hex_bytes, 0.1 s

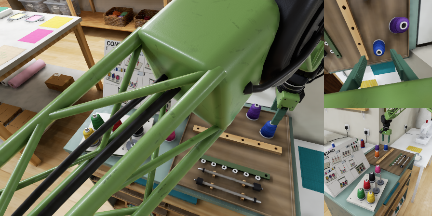R 386 566 469, -1 100 -1, 35 1 94, 63. Camera 683, -4 73 68, 100 6 0

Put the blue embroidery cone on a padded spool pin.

7FE8098E3800800800644
